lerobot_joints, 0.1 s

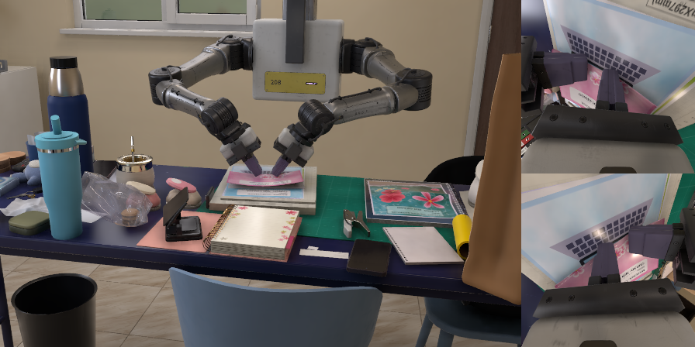R joints 79 23 -87 72 108 -64 34, 615 -30 803, -7 56 -83, -11 82 56, 0. L joints 82 26 -93 81 102 -52 56, 607 24 803, 8 -55 -83, -10 82 -56, 0. Torso joints 189. Camera 1995 238 1244, -94 -17 -31, -19 98 1
{"right_j1.pos": 78.7, "right_j2.pos": 22.9, "right_j3.pos": -87.4, "right_j4.pos": 72.1, "right_j5.pos": 108.4, "right_j6.pos": -63.8, "right_j7.pos": 33.8, "right_grip.pos": 0, "left_j1.pos": 81.8, "left_j2.pos": 25.9, "left_j3.pos": -93.5, "left_j4.pos": 81.5, "left_j5.pos": 101.8, "left_j6.pos": -52.2, "left_j7.pos": 56.0, "left_grip.pos": 0, "t1.pos": 188.7}

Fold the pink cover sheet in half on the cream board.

{"right_j1.pos": 78.2, "right_j2.pos": 24.7, "right_j3.pos": -87.4, "right_j4.pos": 72.5, "right_j5.pos": 108.1, "right_j6.pos": -64.5, "right_j7.pos": 33.1, "right_grip.pos": 0, "left_j1.pos": 81.3, "left_j2.pos": 28.3, "left_j3.pos": -93.7, "left_j4.pos": 83.0, "left_j5.pos": 101.6, "left_j6.pos": -52.9, "left_j7.pos": 55.5, "left_grip.pos": 0, "t1.pos": 187.6}
